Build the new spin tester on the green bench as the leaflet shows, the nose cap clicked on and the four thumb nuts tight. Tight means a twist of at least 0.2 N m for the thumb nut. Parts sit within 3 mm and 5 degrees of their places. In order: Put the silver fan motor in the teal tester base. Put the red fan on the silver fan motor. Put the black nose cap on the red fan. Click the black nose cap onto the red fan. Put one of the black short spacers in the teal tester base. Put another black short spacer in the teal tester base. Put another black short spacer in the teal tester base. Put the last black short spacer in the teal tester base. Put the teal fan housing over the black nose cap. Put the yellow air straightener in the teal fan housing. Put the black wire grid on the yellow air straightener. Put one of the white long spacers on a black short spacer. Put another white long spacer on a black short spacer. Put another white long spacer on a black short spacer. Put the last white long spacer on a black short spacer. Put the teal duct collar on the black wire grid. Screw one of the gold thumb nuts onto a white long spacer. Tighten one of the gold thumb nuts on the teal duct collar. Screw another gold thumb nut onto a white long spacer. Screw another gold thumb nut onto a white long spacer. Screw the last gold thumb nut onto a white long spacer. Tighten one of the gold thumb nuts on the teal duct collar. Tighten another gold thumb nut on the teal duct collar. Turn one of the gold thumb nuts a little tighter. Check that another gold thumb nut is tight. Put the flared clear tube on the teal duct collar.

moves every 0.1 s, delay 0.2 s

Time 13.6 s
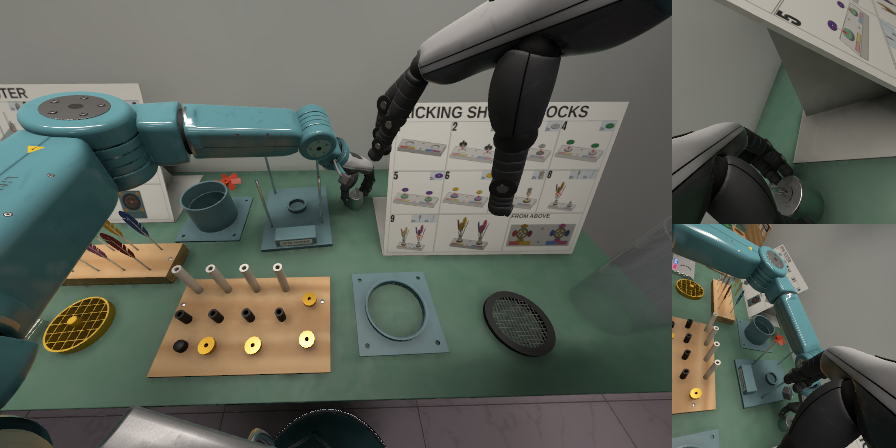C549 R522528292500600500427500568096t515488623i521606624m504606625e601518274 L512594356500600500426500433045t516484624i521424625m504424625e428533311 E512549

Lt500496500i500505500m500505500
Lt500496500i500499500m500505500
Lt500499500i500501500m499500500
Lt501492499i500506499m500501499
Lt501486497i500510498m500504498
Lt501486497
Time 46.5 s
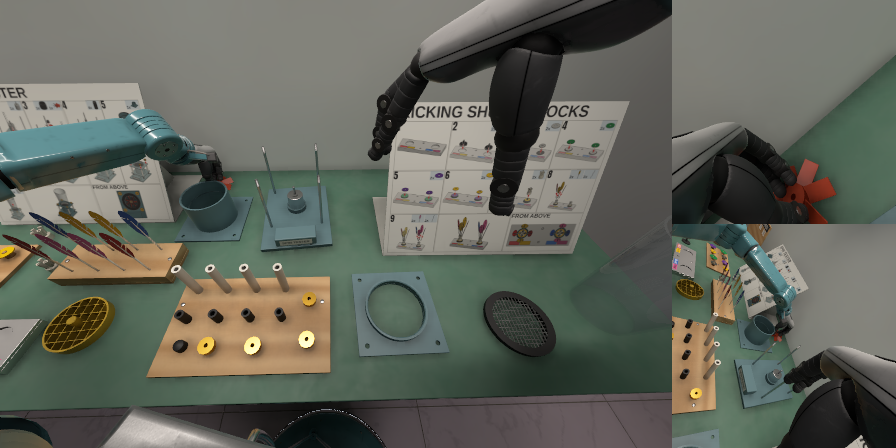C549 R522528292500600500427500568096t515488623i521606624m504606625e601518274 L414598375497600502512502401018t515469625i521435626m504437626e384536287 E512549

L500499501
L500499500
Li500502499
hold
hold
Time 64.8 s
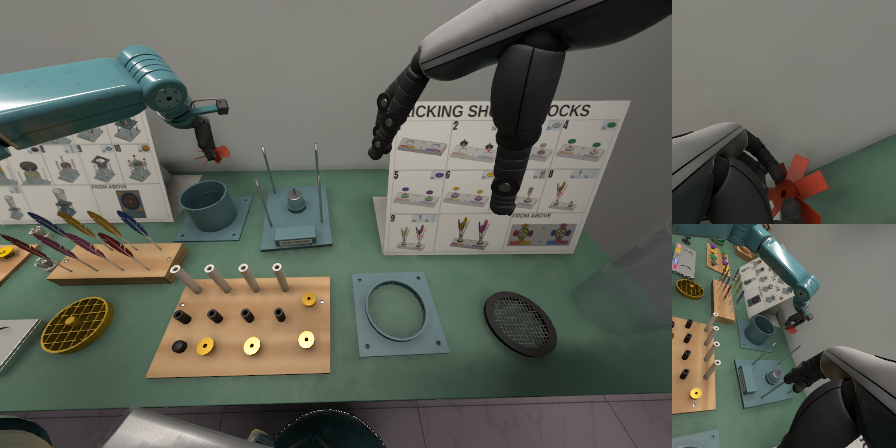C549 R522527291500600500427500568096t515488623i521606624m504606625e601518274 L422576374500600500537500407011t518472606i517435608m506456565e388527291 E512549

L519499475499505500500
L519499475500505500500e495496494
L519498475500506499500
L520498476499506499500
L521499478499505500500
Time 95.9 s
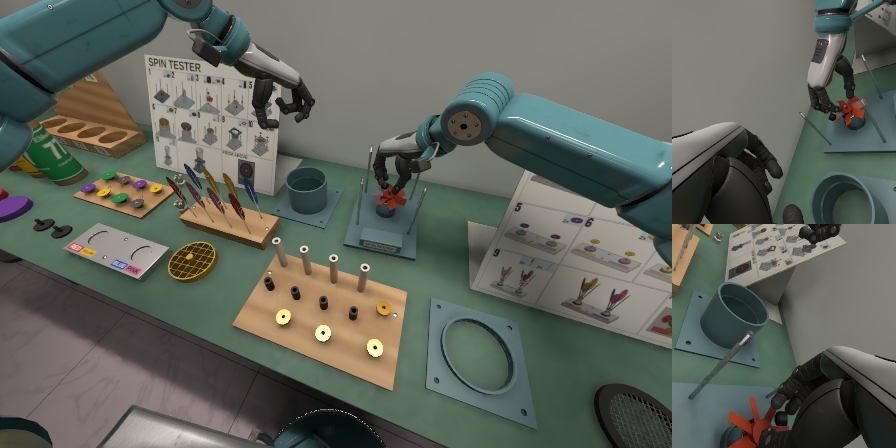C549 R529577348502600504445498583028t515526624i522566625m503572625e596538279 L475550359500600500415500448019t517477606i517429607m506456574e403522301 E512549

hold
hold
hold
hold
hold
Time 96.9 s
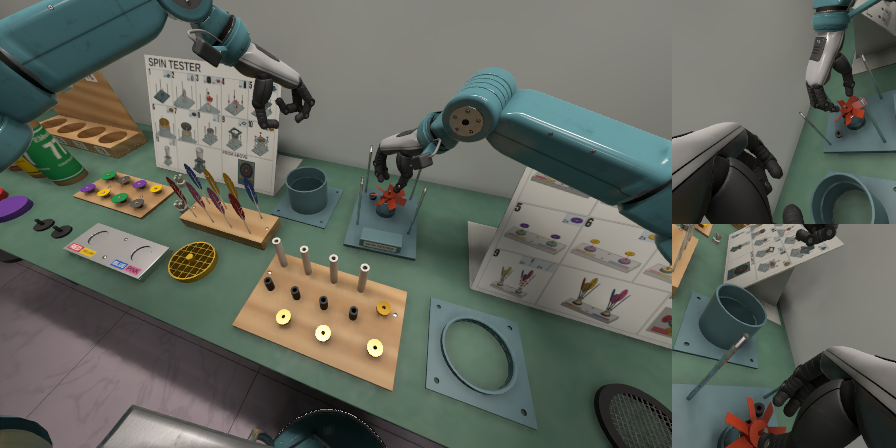C549 R529576348502600504445498583030t515525624i521569625m504570626e596538279 L475550359500600500415500448019t517477606i517429607m506456574e403522301 E512549

hold
Lt500501502i499499503
Lt501506510i498491512
Lt501518516i498478516
Lt501528514i500471511
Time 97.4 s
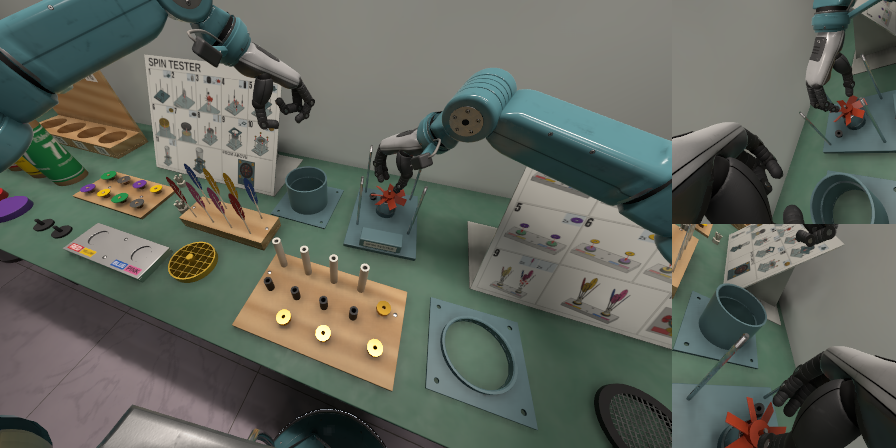C549 R529576348502600504445498583030t515525624i521569625m504570626e596538279 L475550359500600500415500448021t517478608i516428610m506456574e403522301 E512549

Lt499527506i501478503
Lt499516501i501490500
Lt498506499i500496499
Lt498502499i500499500
Lt499497501i500501500
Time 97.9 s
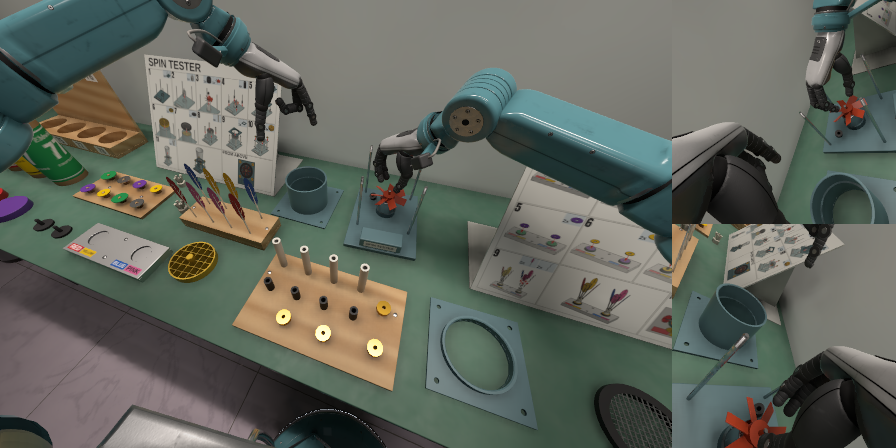C549 R529576348502600504445498583030t515525624i521569625m504570626e596538279 L475550359500600500415500448070t517511624i515395624m506456574e403522301 E512549

R500496500 Lt499491501i500504501
R500490500 Lt500486501i500510501
R500482500 Lt500489500i500514501
R500476499 Lt500490499i500513500
R500470499 Lt500489500i500512500
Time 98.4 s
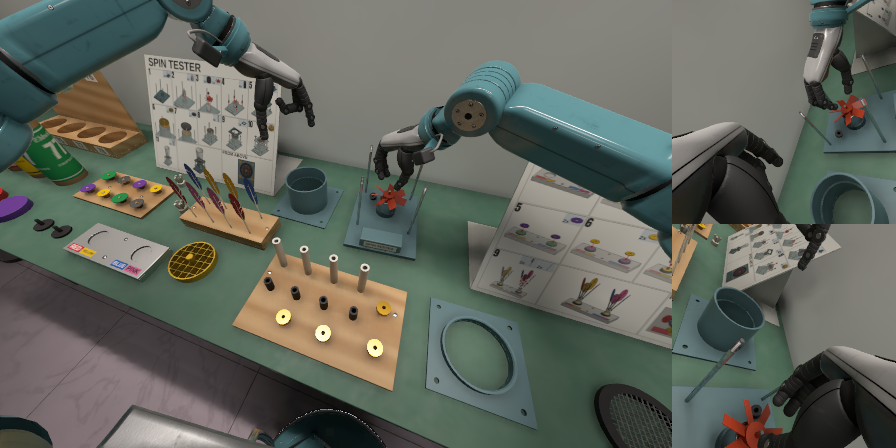C549 R529573348502600504445498583030t515525624i521569625m504570626e596537279 L475550359500600500415500448055t515500625i515404625m506456574e403522301 E512549

R500467500 Lt500486500i500512500
R501468498e498481500 L504501500t500487500i500512500
R503471496 L510502500t500490500i500512500
R508475491 L517502501501499501500t500492500i500511500
R511478485 L524503501501499502500t500493500i500505500
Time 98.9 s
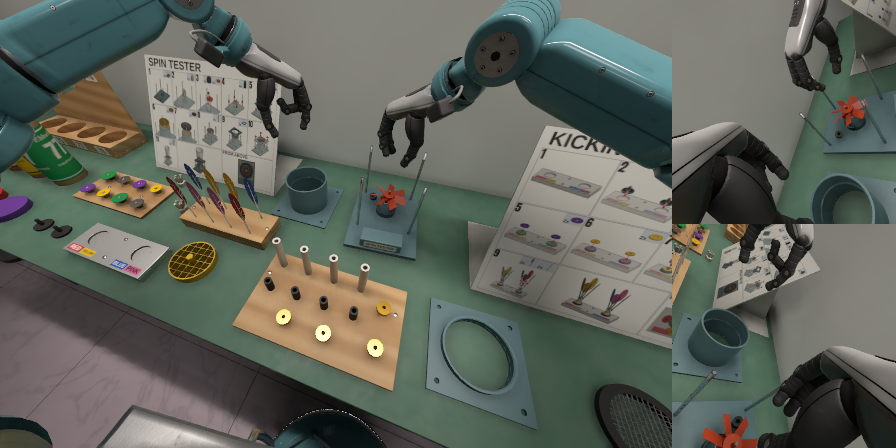C549 R530557348502600504445498583030t515525624i521569625m504570626e595529280 L476551359500600500415500448027t515482624i515424625m506456574e404522301 E512549

R517483476499501500500 L530504500501498502500t500498500i500504500
R523488468 L535505500501498502500i500501500
R528491462499501501500 L538505501501498502500t501494498i501508498m500500499
R530492459499502501500e534497469 L540505501501498502500t500497500i500501500m500500501e532493509
R531492458 L539505501501498502500t500494499i500505499m500500499
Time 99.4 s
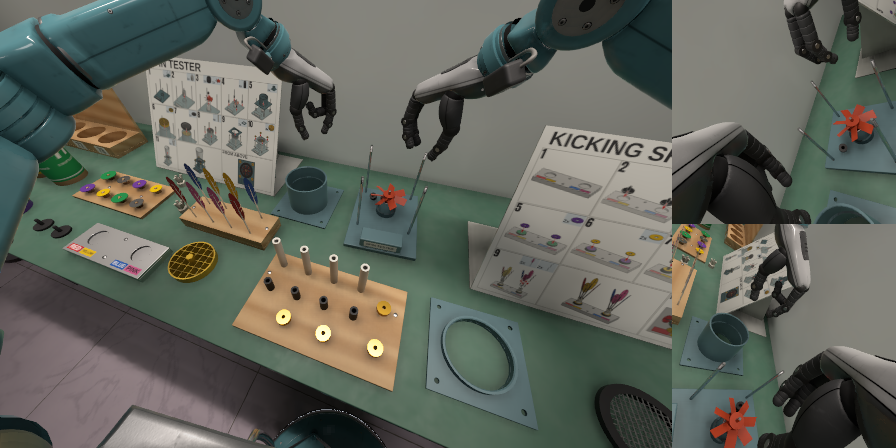C549 R538548336502600504446498584030t515525624i521569625m504570626e603525274 L491552359497600501416498445016t515476624i516432625m506457574e413521306 E512549

R531492458498501500500 L538504501502498502500t501489497i501511497m500500497
R531492458498501500500 L538506502502498502500t499502500i499498500m500500501
R531492458498502500500 L537507502501498502500t499505501m500500502
R530492458 L531509500501498501500t499507502
R530492459498501501500 L524512500501499501500
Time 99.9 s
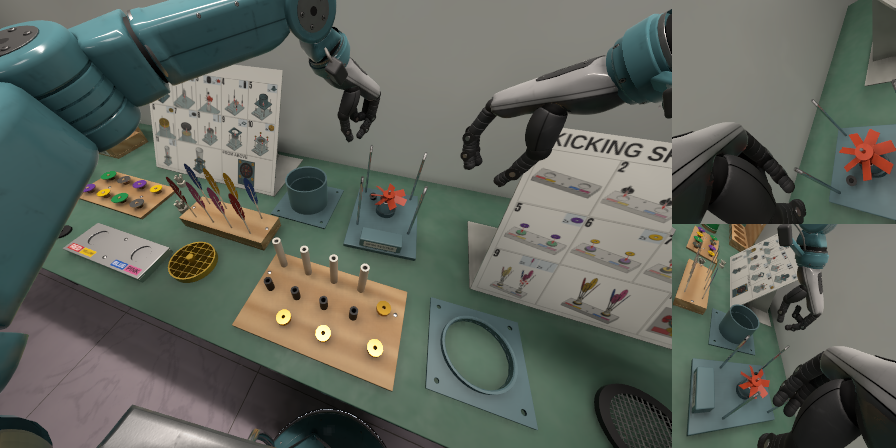C549 R555544314501600503448498585030t515525624i521569625m504570625e620525256 L511555361493600503418496442006t515469623i516438624m506457573e431519310 E512549

R527494462498501501500 L517515500e515502501
R525495466e513501461 L512516500501499500500
R521496471499501500500 L508518500501499500500
R516495476499501500500 L505521499
R512497483 L504525500
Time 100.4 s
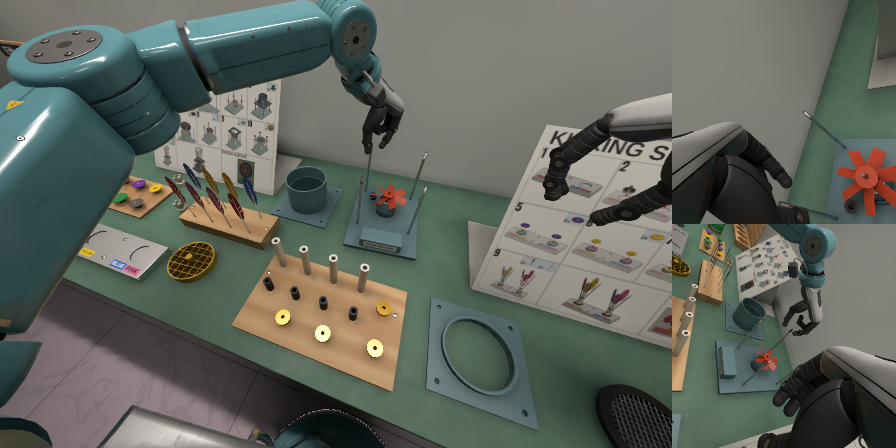C550 R569540294500600501450499587030t515525624i521569625m504570625e631526235 L521563361491600504420495440013t515473624i515433625m506456574e442520311 E512549

R509498489 L503525501
R505499493 L502524500
R502499496 L502523500
L501519500
L501514500
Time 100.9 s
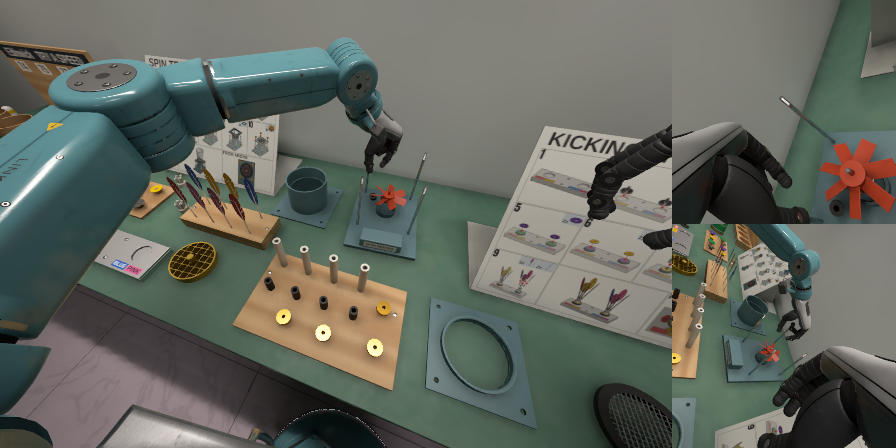C549 R574539287500600500451500587030t515525624i521569625m504570625e633527225 L523575361491600504420495440013t515473624i515433625m506456574e443526312 E512549

L501508500
hold
L500501500
hold
hold
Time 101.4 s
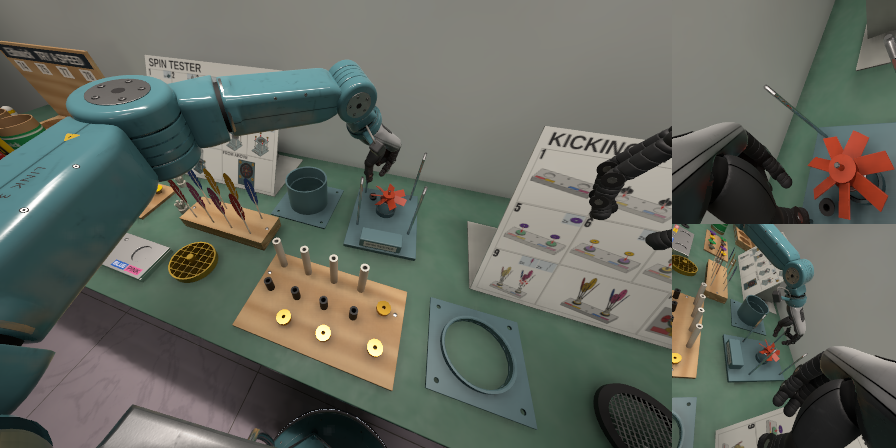C549 R575539287500600500451500587030t515525624i521569625m504570625e633527225 L524581361491600504420495441013t515473624i515433625m506456574e444529312 E512549

L500503499
L500506498
L500509497
L500510498
L500510499
L500510499
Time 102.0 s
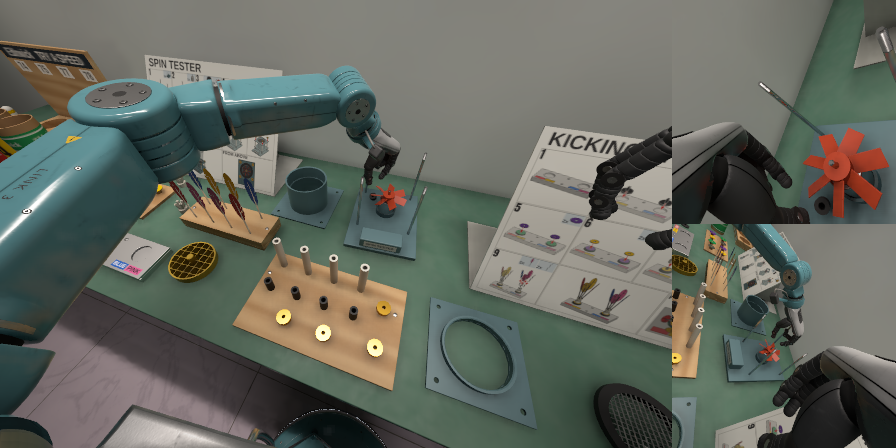C549 R575539287500600500451500587030t515525624i521569625m504570625e633527225 L523583360491600504420495440013t515473624i515433625m506456574e443530312 E512549

L500510499
L500510500
L501510500
L501510500
L500509500
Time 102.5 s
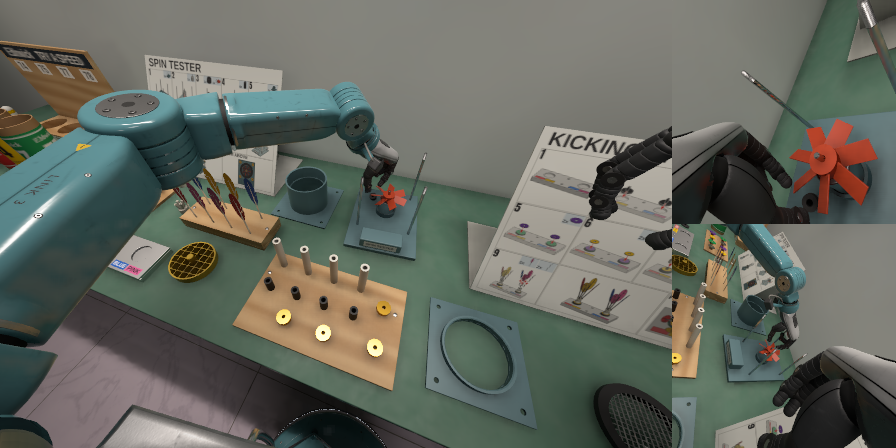C549 R575539287500600500451500587030t515525624i521569625m504570625e633527225 L523588360491600504420495440013t515473624i515433625m506456574e443533312 E512549

L500507500
L500504500
hold
hold
L500502500
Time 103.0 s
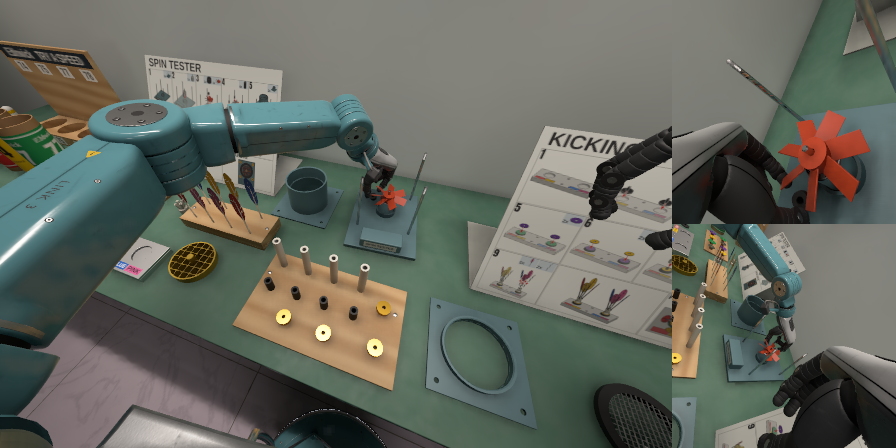C549 R575539287500600500451500587030t515525624i521569625m504570625e633527225 L524592360491600504420495440013t515473624i515433625m506456574e443535312 E512549

L500504500500500501500
L500505500
L500504500
L500504500
L500505500
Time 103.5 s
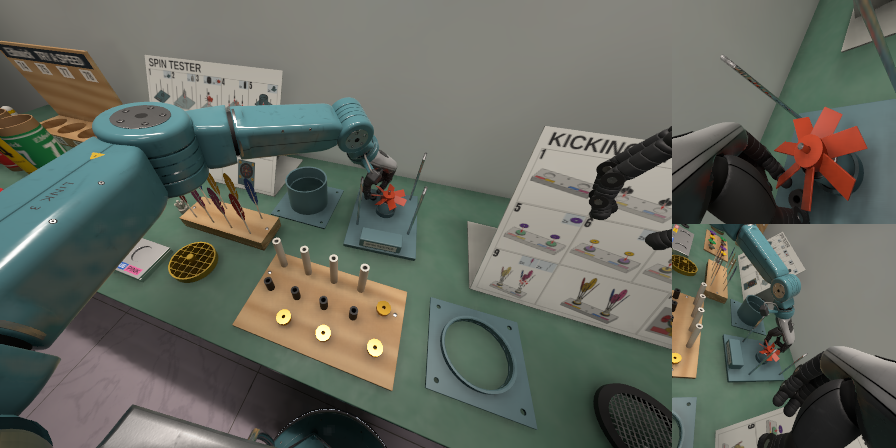C549 R575539287500600500451500587030t515525624i521569625m504570625e633527225 L524594360490599504420494440013t515473624i515433625m506456574e444536312 E512549

L500505500
L500503501
L500502501
L500501500
hold
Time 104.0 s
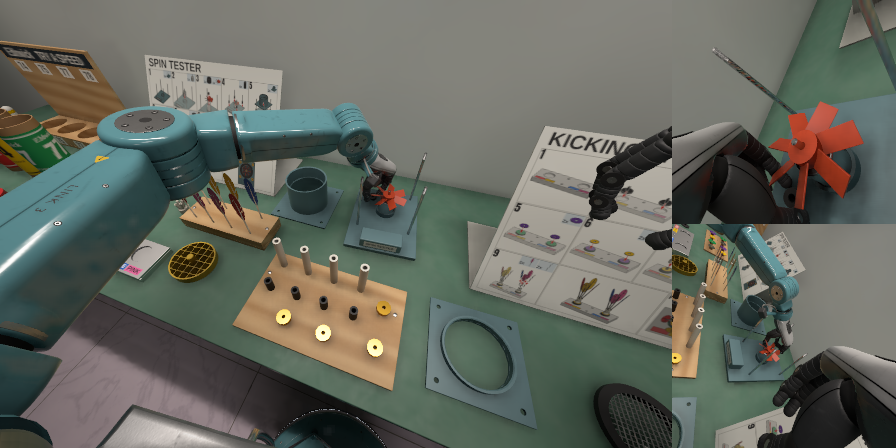C549 R575539287500600500451500587030t515525624i521569625m504570625e633527225 L524596360490599504420494440013t515473624i515433625m506456574e444537312 E512549

hold
Lt500496500i500501500
Lt500494500i500503500
hold
Lt500495500i500503500
Lt500498500i500501500
Lt501497499i501503499m500500499
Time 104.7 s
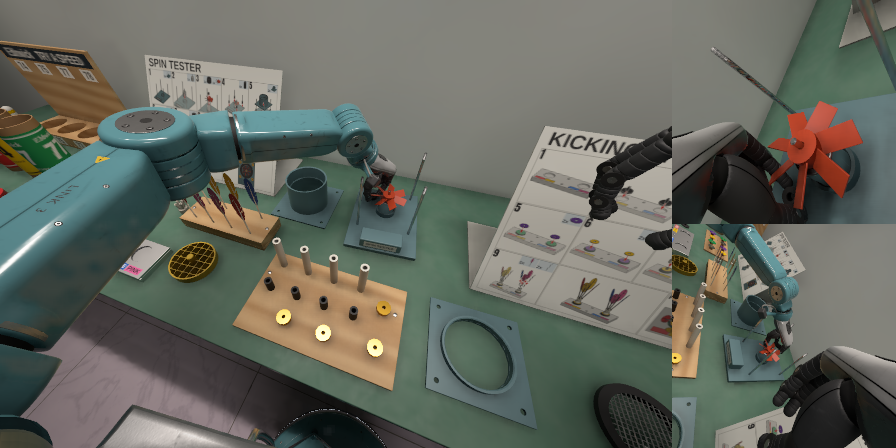C549 R575539287500600500451500587030t515525624i521569625m504570625e633527225 L524596360490599504420494440008t515469624i515435625m506457574e444537312 E512549

Lt501496499i501504499m500500497
Lt500495499i500505499
Li500505499m500500497
Lm500500497
Li501505499m500500497
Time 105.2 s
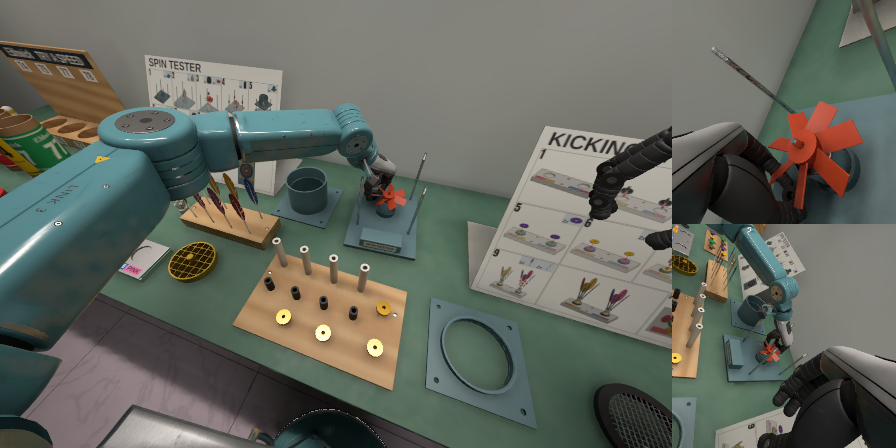C549 R575539287500600500451500587030t515525624i521569625m504570625e633527225 L524596360490599504420494440006t515467624i516436625m506456572e444537312 E512549

Lm500500497
hold
hold
L500499500
L499497500e500495500
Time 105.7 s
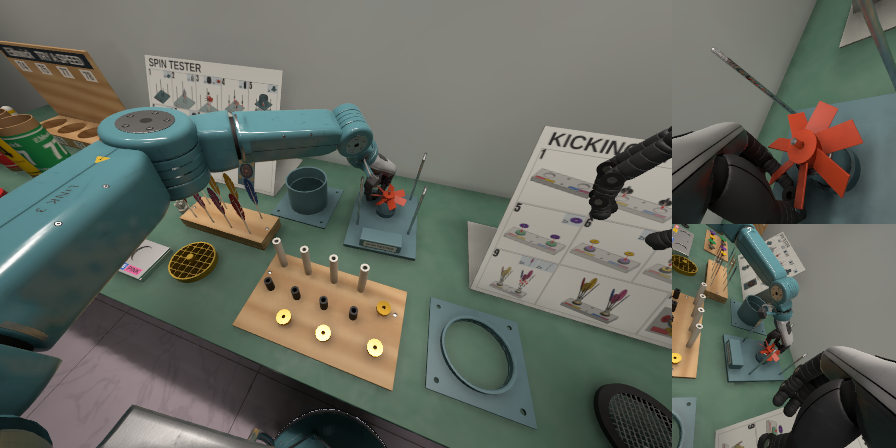C549 R575539287500600500451500587030t515525624i521569625m504570625e633527225 L524596360490599504420494440005t515467624i516436625m506456568e444537312 E512549

L499496501
L500495501
L500496500
L500496500
hold
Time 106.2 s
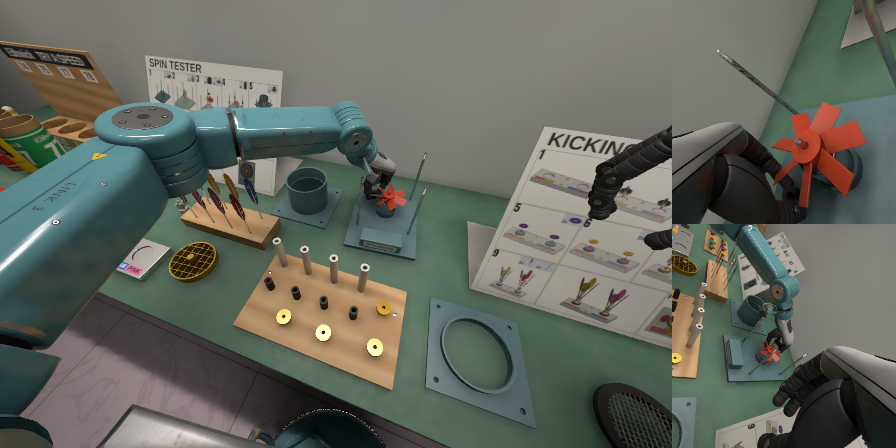C549 R575539287500600500451500587030t515525624i521569625m504570625e633527225 L523595360490599504420494440005t515467624i516437625m506456567e444536312 E512549

hold
Lt501495499i500505499m500500499
hold
hold
L500497501
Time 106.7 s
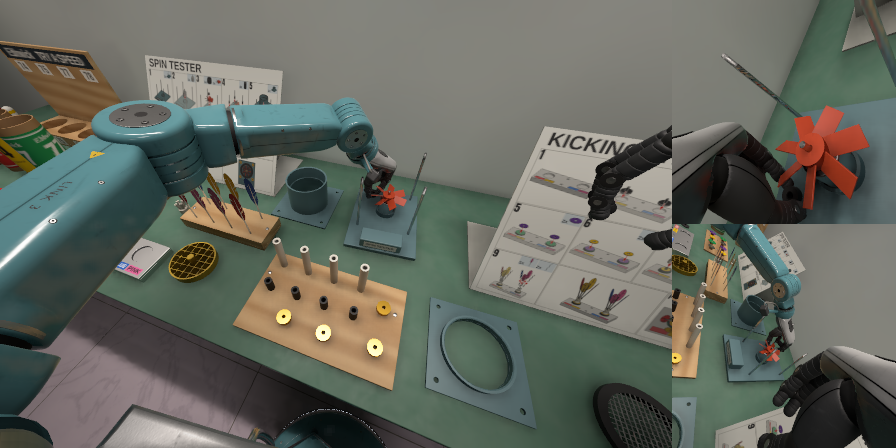C549 R575539287500600500451500587030t515525624i521569625m504570625e633527225 L523594360490599504420494440005t515467624i516436625m506456567e444536312 E512549

L499493501i501506499
L499491501
L499492501
L500492501
L499491501
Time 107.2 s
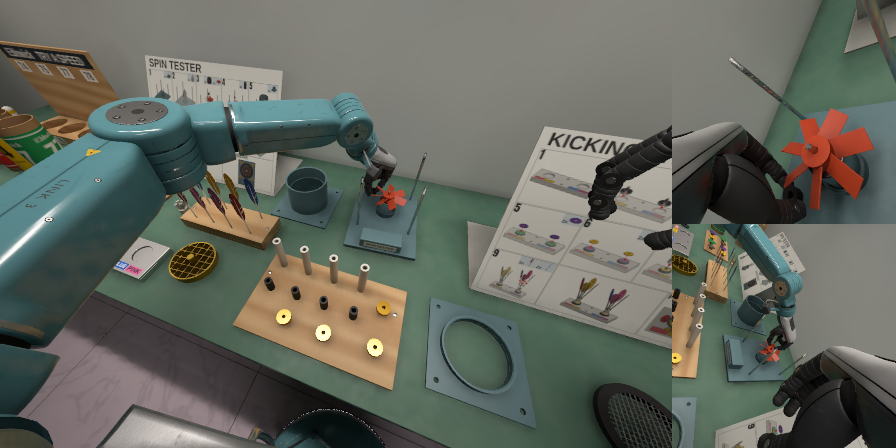C549 R575539287500600500451500587030t515525624i521569625m504570625e633527225 L523592360490599504420494440004t515466624i515438626m507456566e444535312 E512549

L499488501
L500486501
L501486500
L500486500
L500485500
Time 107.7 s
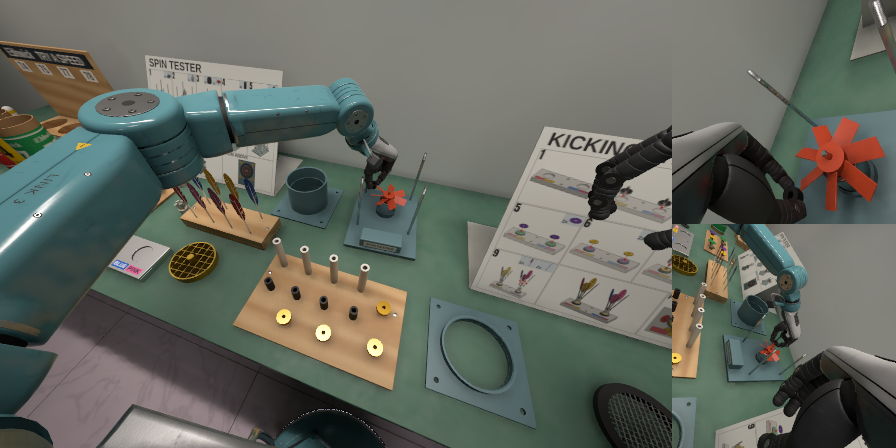C549 R575539287500600500451500587030t515525624i521569625m504570625e633527225 L523586361490599504420495440004t515466624i516438626m507456566e444532312 E512549

L500483500
L500480500
L500476500e501485499
L500471499
L500469498
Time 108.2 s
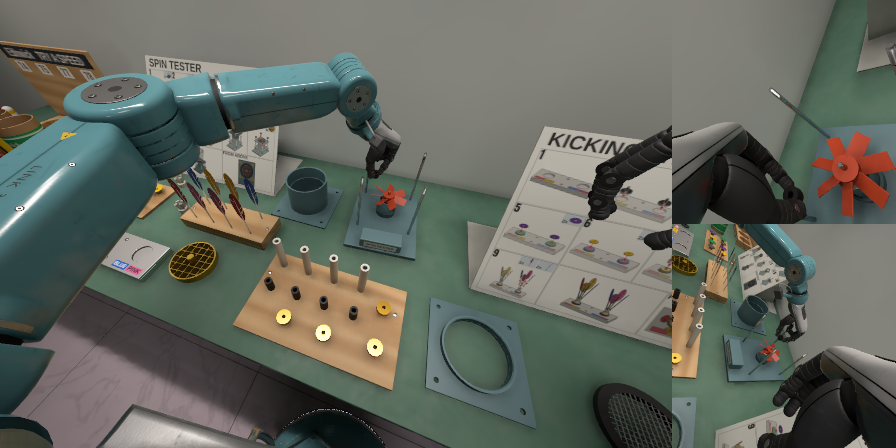C549 R575539287500600500451500587030t515525624i521569625m504570625e633527225 L523577361490599504420495440004t515466624i516438626m507456566e444528312 E512549

L502470496500501500500
L504473493501501501500
L506479488504502502500
L508484482506503503500
L512491474508504504500e500484495
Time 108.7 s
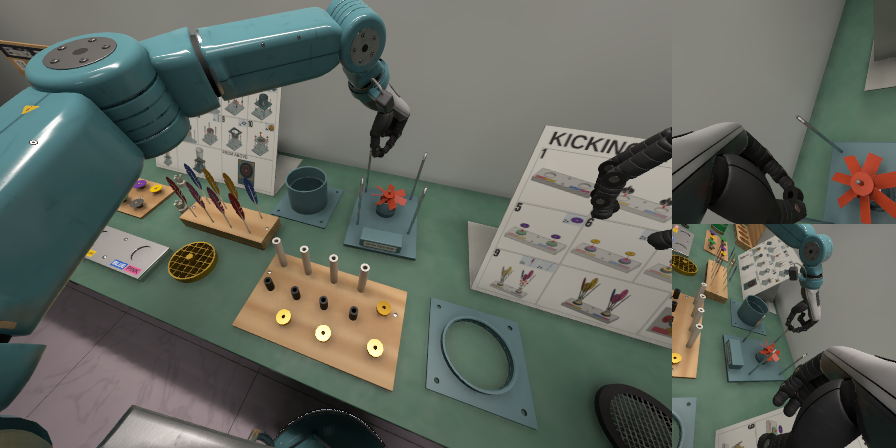C549 R575539287500600500451500587030t515525624i521569625m504570625e633527225 L524562359490599505419495441004t515466624i516438626m507456566e445520311 E512549

L515496468511505504500
L517499464512506505500
L517500463511507505500
L517501464511507505500
L516501464512506505500e516485493
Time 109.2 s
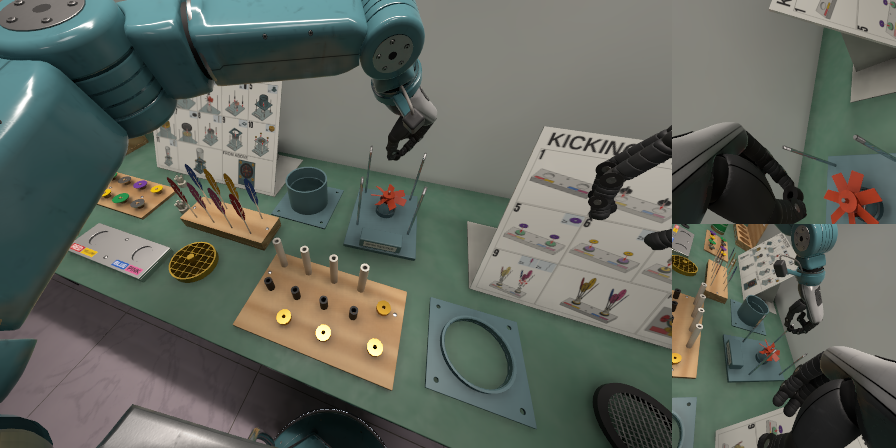C549 R575539287500600500451500587030t515525624i521569625m504570625e633527225 L530557346484596522415498447004t515466624i516438626m507456566e446513309 E512549

L516501463512506505500
L516501464512506505500
L515503465512506505500
L513507467511505505500
L512513471511505505500
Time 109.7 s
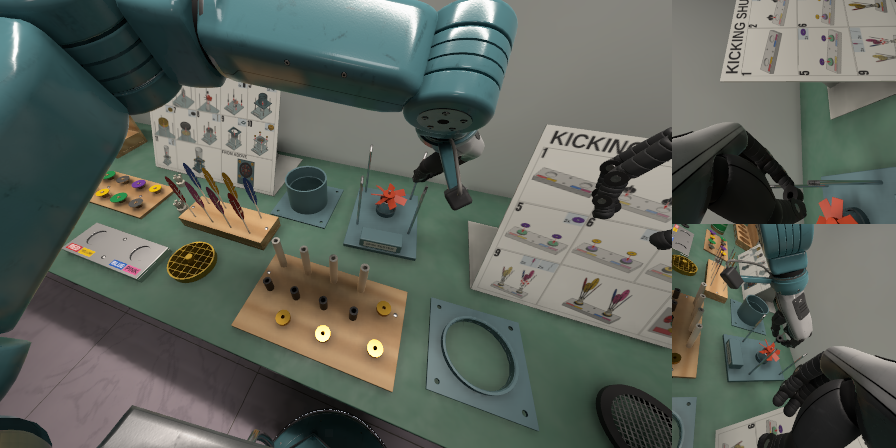C549 R575538287500600500451500587030t515525624i521569625m504570625e633527225 L539557327479587545410500457004t515466624i516438626m507456566e455505304 E512549

L510517476511504505500e525510496
Re500501499 L508521479510503504500e524523501
L507526481510502503500e524531502
L506529482510502503500e524535501
L505531482510502504500e523539500
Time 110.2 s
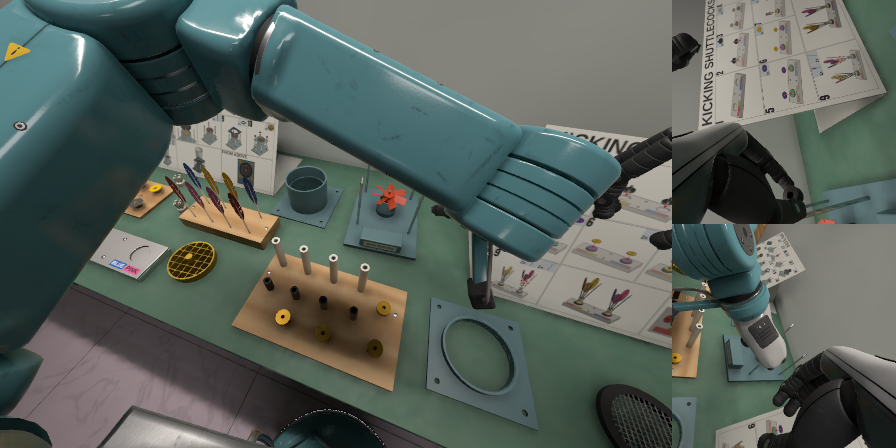C549 R575539287500600500451500587030t515525624i521569625m504570625e633527225 L545563313476574563406500465004t515466624i516438626m507456566e468508302 E512549

L504532484510502504500e521540498
L503529486509502503500e519539496
Re500498498 L502525488507501503500e514535495
L502522492505501502500e509530496
L501518495504501501500
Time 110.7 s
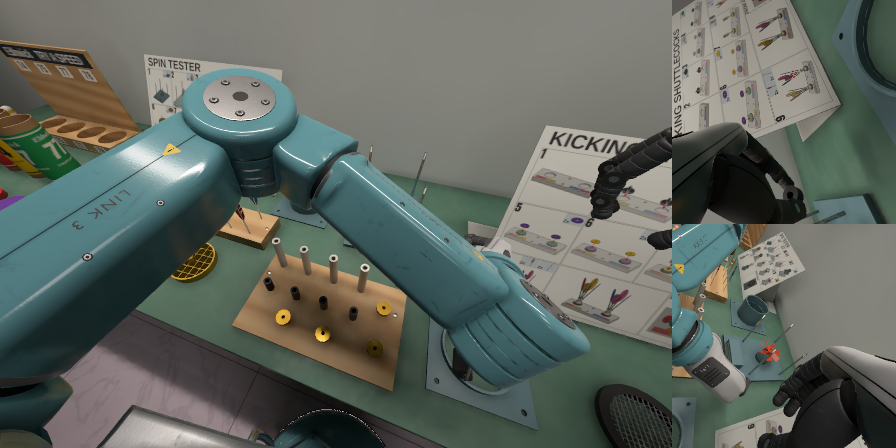C549 R575539287500600500451500587030t515525624i521569625m504570625e633527225 L547579305475560576405500468004t515466624i516438626m507456566e479528302 E512549

L501515497e504518497
L501513499501500500500
L500514499e500518498
L500515499
L500515500e499517499
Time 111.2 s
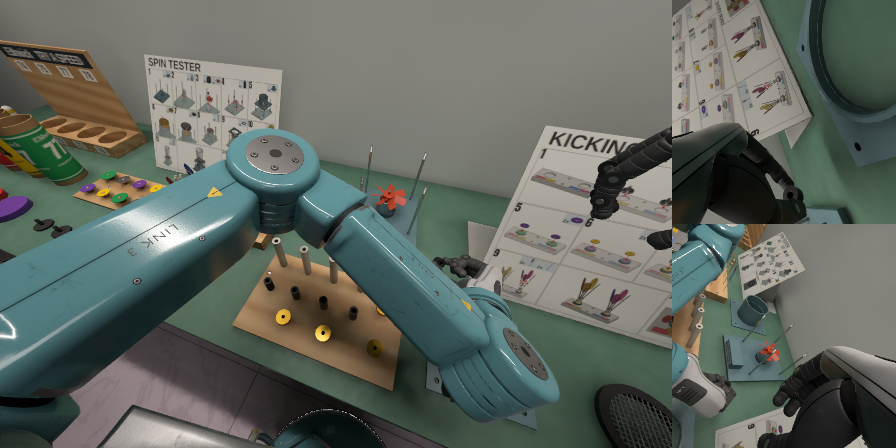C549 R575539287500600500451500587030t515525624i521569625m504570625e633527224 L548588303474555579405500469004t515466624i516438626m507456566e482539300 E512549

L500514500
L500514500e498517498
L500512500
L500510500e498514498
hold
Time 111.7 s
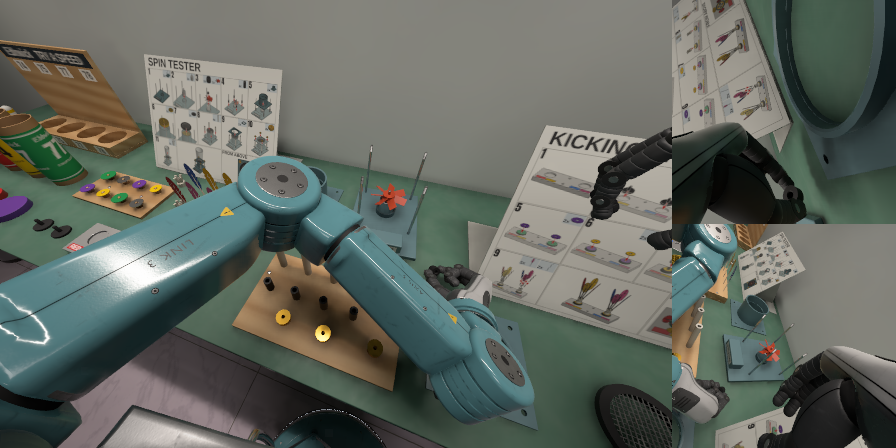C549 R575539287500600500451500587030t515525624i521569625m504570625e633527224 L548596303474555579405500469004t515466624i516438626m507456566e482548299 E512549

L500502500
L500499500501500500500
hold
L500500500
L500501500
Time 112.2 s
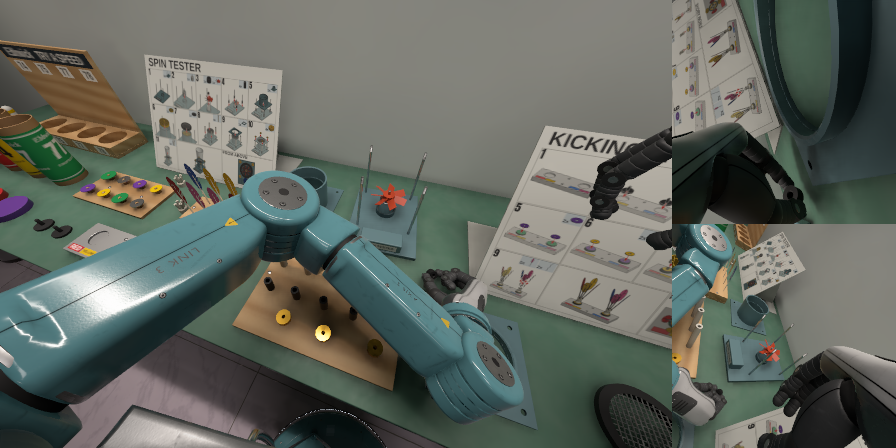C549 R575539287500600500451500587030t515525624i521569625m504570625e633527225 L548598303474555580405500469004t515466624i516438626m507456566e481552299 E512549

L500502500e498507500
L500503500
L500503500e497511499
L500502500
hold
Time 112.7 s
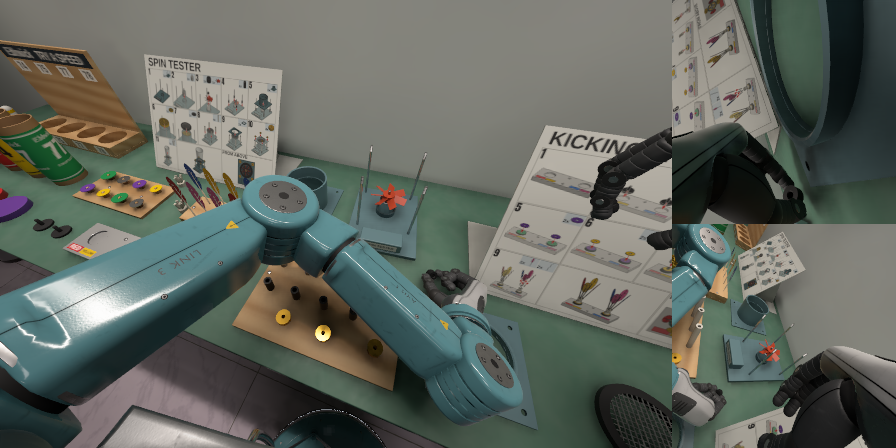C549 R575539287500600500451500587030t515525624i521569625m504570625e633527224 L548599303474555580405500469004t515466624i516438626m507456566e481553299 E512549

hold
Lt500497499i501504499
Lt500499500i500501500
Lt500501500i500499500
Lt500501500i500499500
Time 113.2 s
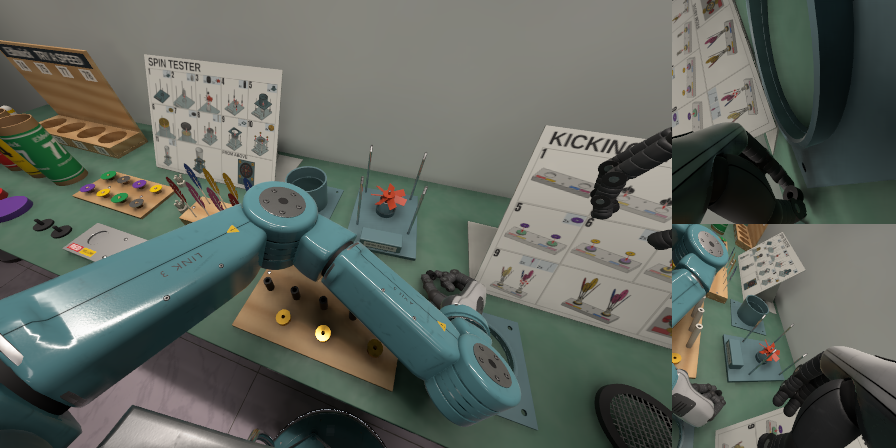C549 R575539287500600500451500587030t515525624i521569625m504570625e633527225 L548599303474554580405500469004t515466624i516438626m507456566e480555298 E512549

Lt500502500i500498500
Lt500503500i499497500
Lt500506500i499495500m500500501
Li500498500m500501503
Lm500502504
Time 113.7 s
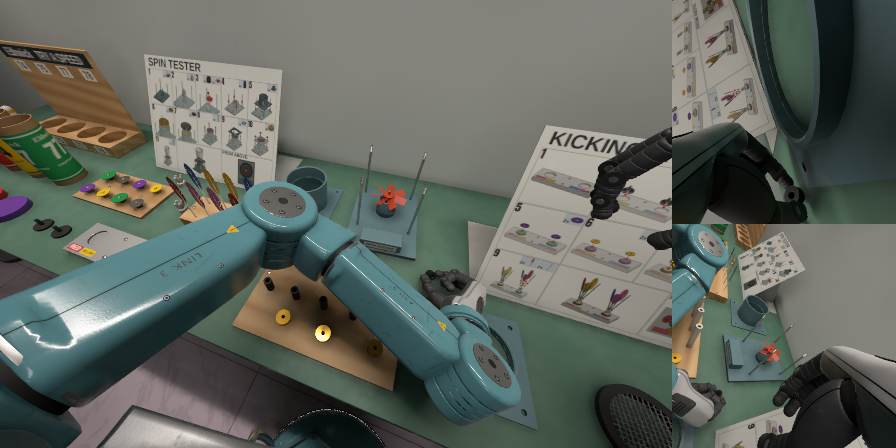C549 R575539287500600500451500587030t515525624i521569625m504570625e633527225 L548599303474554580405500469008t515469625i516435626m507456566e480555298 E512549

Lm500501504
hold
Lm500500502
Lm500499502
hold
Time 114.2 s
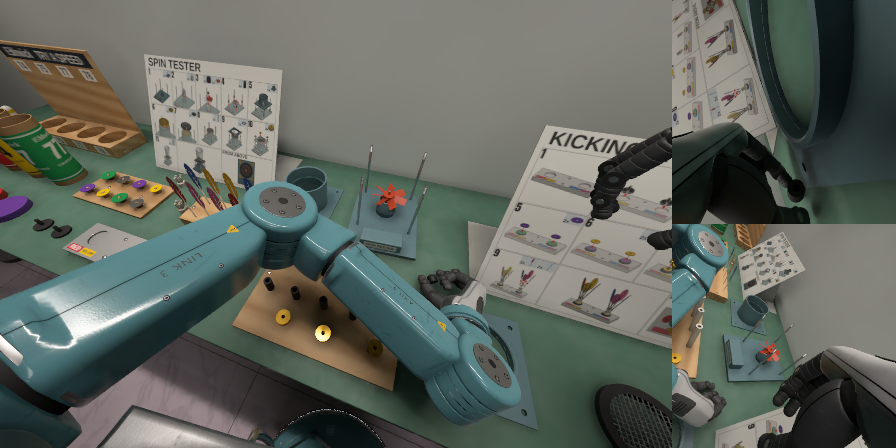C549 R575539287500600500451500587030t515525624i521569625m504570625e633527225 L548599303474554580405500469013t515473625i516433626m507458572e480555298 E512549

hold
Lm500499501e502494500
Le507479501
Le512468500
Le513464497
Le514463494
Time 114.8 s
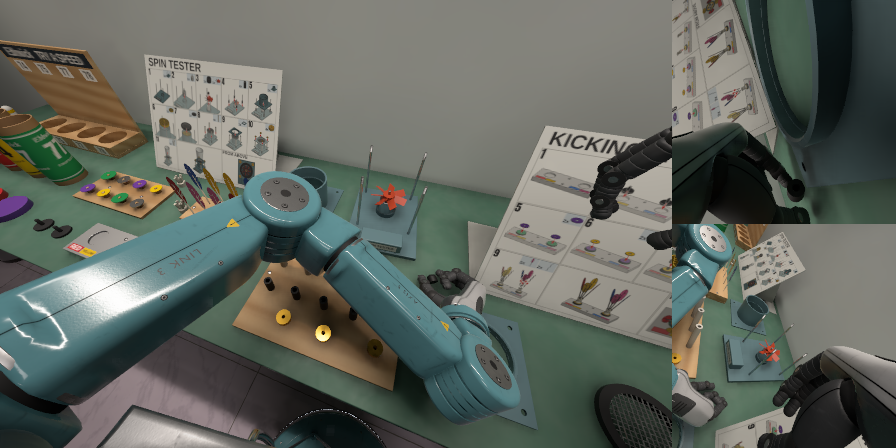C549 R575539287500600500451500587030t515525624i521569625m504570625e633527225 L548599303474554580405500469014t515473625i516433626m507457574e481552299 E512549

Le514464492
L500500500e511474492
hold
hold
hold
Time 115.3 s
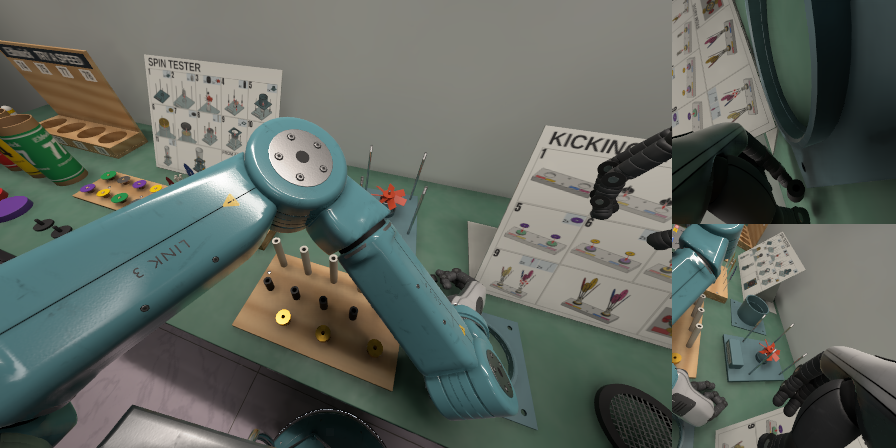C549 R575539287500600500451500587030t515525624i521569625m504570625e633527224 L548599303474554580405501469014t515473625i516433626m507457574e488534295 E512549

hold
L500499500496501499500e492503507
L500499499492503498500e484508513
L499499499489505498500e477512517
L499498499488506497500e474514517
R500500500 L500498500487506497500e471515517
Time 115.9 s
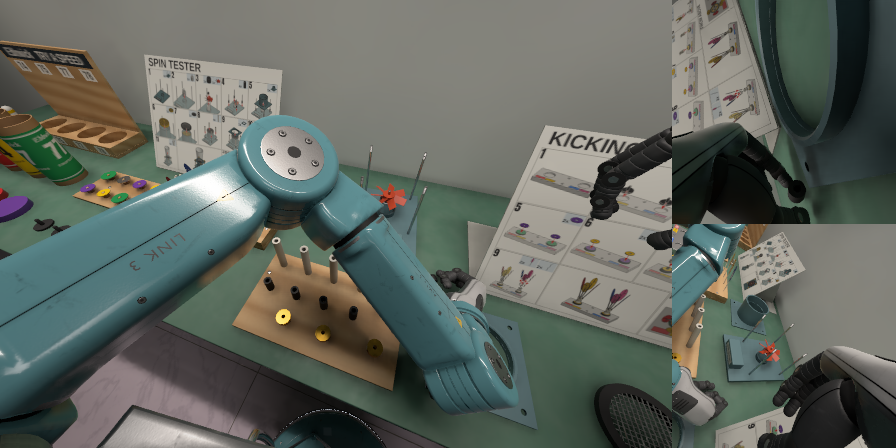C549 R575539287500600500451500587030t515525624i521569625m504570625e633527224 L548599302476559577404500470014t515473625i516433626m507457574e485535298 E512549

L500499500486506497500e470516515
L499499500484506497500e469518513
L499498501484506497500e470517512
L499498502484506497500
L500499503485504497500
